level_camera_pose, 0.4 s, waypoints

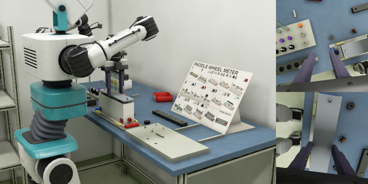R -117 411 1638, 0 100 0, 85 0 53, 57. L -222 300 1832, 30 94 13, 40 0 -92, 44. Base. Camera 550, 0 24 97, 100 1 0
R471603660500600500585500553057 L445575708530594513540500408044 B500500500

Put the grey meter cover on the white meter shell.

R471604660500600500585500552047 L445575708529595513540500408044 B499500500
